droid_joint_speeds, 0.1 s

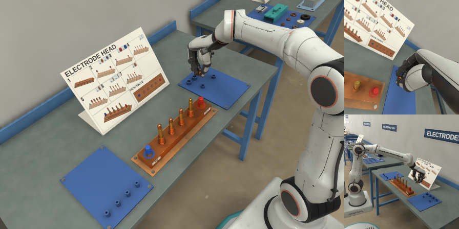R joints 22 4 101 4 45 -38, 636 -166 161, 2 -1 -100, 100 -8 2, 6, tips 21 52 176, 33 77 178, 8 80 178, -14 59 81, -31 59 74. Torso joints 408. Base. Camera 46 449 826, 54 -41 -73, -66 -75 -7

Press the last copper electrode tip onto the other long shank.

[-0.23, -0.44, 0.38, 0.06, 0.09, -0.20, 1.00, 0.000, 0.000, 0.000, 0.000, 0.000, 0.000, 0.000, 0.000, 0.000, 0.000, 0.000, 0.000, 0.000, 0.000, 0.000, 0.000, 0.000, 0.000, 0.00]
